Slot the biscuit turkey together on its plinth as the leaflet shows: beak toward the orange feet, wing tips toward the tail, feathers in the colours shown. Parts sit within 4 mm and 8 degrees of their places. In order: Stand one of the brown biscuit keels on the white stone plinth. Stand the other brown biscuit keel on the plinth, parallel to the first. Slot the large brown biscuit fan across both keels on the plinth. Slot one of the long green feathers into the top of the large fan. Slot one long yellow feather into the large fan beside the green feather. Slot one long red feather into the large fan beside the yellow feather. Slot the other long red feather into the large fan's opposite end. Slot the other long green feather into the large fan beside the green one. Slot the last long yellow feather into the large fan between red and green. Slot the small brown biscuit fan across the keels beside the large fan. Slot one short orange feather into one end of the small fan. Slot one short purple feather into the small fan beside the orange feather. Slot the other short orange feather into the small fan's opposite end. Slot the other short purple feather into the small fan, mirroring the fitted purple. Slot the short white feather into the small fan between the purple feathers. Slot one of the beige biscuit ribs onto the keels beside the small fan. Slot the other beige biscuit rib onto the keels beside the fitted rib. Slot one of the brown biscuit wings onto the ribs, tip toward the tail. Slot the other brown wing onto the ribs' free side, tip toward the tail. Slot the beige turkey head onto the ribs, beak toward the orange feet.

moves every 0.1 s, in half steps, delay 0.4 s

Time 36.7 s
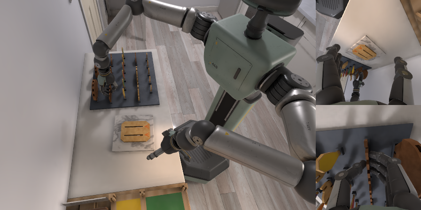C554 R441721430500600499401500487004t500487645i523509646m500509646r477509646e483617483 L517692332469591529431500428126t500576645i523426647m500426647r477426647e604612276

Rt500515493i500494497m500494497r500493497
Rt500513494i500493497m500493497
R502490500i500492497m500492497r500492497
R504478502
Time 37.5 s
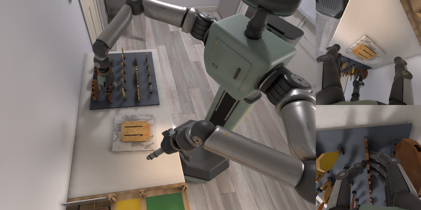C554 R441720430500600499401500487001t500489644i523508646m500508646r477508646e483617483 L517692332469591529431500428126t500576645i523426647m500426647r477426647e604612276

R525486453500470500500
R525490453500468500500
R525490455500468500500
R527490455500470500500
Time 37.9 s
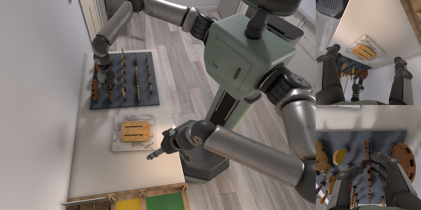C554 R444712426500600500402500479001t500489644i523508646m500508646r477508646e484613483 L518692332469591529431500428126t500576645i523426647m500426647r477426647e604612276

R527492453500470500500e494488460
R525492453500470500500
R525492453500468500500
R527494457500468500500
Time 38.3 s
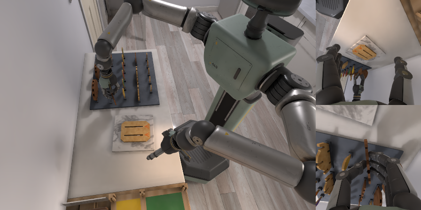C554 R449711416500600500410500456001t500489644i523508646m500508646r477508646e482611477 L517692332469591529431500428126t500576645i523426647m500426647r477426647e604612276

R530494461500470500500
R532498464500470500500
R534500466500468500500e500492466
R534500466500468500500
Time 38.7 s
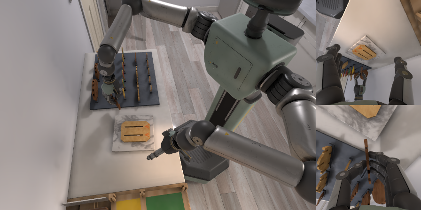C554 R454709405500600500423500437001t500489644i523508646m500508646r477508646e481609469 L518692332469591529431500428126t500576645i523426647m500426647r477426647e604612276

R535500468500470500500
R535500468500470500500
R535500468500470498500
R535500468500468498500
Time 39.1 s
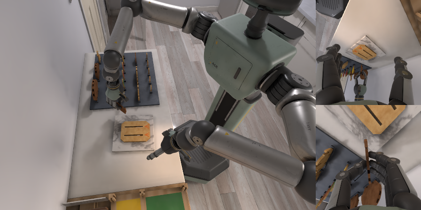C554 R460709397500600501440500420001t500489644i523508646m500508646r477508646e481608462 L518692332469591529431500428126t500576645i523426647m500426647r477426647e604612276

R535502468500468500500
R536504466500468500500e505494457
R536504466500470500500
R537502468500470500500
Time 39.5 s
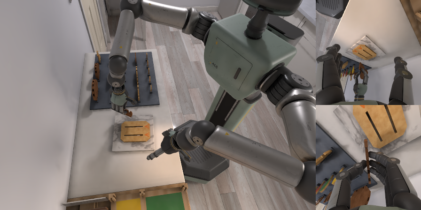C554 R467710390501600501460501409001t500489644i523508646m500508646r477508646e481607456 L518692332469591529431500428126t500576645i523426647m500426647r477426647e604612276

R535502470500470500500
R533504470500468500500
R527508475500474500500
R520514484500484500500
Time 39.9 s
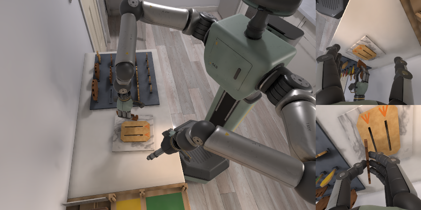C554 R475711382500600501482501402001t500489644i523508646m500508646r477508646e482606449 L518692331469591529431500428126t500576645i523426647m500426647r477426647e604612276

R513518493500490500500
R506520497
R500514500500500500500
R500506502
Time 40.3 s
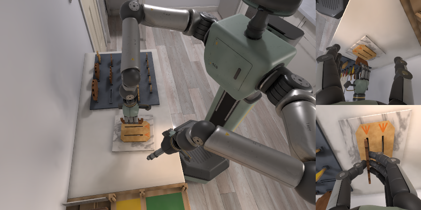C554 R481713376500600502503502400001t500489644i523508646m500508646r477508646e483606441 L518692331469590529431500428126t500576645i523426647m500426647r477426647e604612276

hold
hold
R500502504498500500500
R499504506496500500500
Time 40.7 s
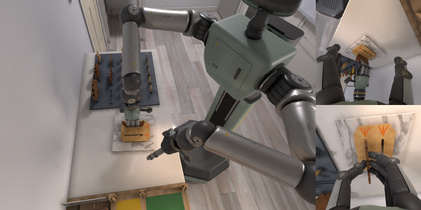C554 R482716375500600502506502400001t500489644i523508646m500508646r477508646e483608439 L518692331469591529431500428126t500576645i523426647m500426647r477426647e604612276

R499506508494500499500
R501504506492500499500
R501504506494500501500e497500512
R501504506494500501500
hold
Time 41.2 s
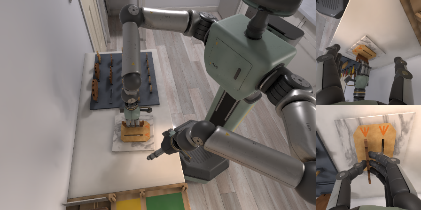C554 R482717375500600501506501400001t500489644i523508646m500508646r477508646e482609440 L518692331469590529431500428126t500576645i523426647m500426647r477426647e604612276

hold
R500500502
hold
hold
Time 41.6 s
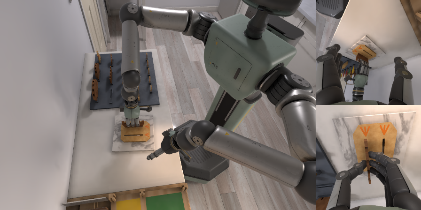C554 R481718376500600496506496400001t500489644i523508646m500508646r477508646e482609444 L518692332469590529431500428126t500576645i523426647m500426647r477426647e604612276

R502498502
R502498500498500500500
R502498500
hold
R502500502
R502504502
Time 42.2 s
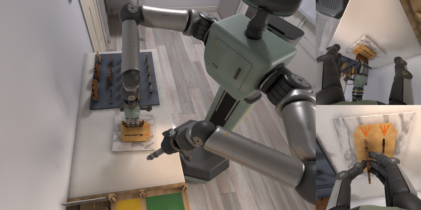C554 R482718376500600495506495400001t500489644i523508646m500508646r477508646e481609445 L518692331469590529431500428126t500576645i523426647m500426647r477426647e604612276

R502506502i500493497r500491496
R502508502
R502510502
R500498504
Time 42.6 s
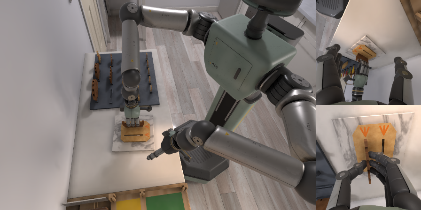C554 R482718376500600494506494400001t500489644i523508646m500508646r477508646e481609445 L518692332469591529431500428126t500576645i523426647m500426647r477426647e604612276

hold
hold
hold
hold
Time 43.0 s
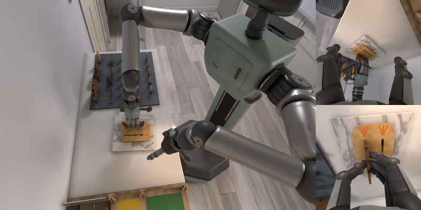C554 R482719376500600494506494400001t500490644i523508646m500508646r477508646e481610445 L518692331469590529431500428126t500576645i523426647m500426647r477426647e604612276

hold
R502496502
R502494502498500500500
R502492502492500501500
R502494504488500501500
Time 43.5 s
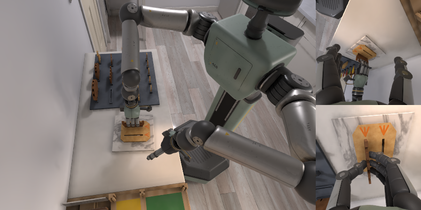C554 R482718376500600495506495400001t500489644i523508646m500508646r477508646e481610445 L518692332469591529431500428126t500576645i523426647m500426647r477426647e604612276

R504496504492498499500
R502498502
hold
hold
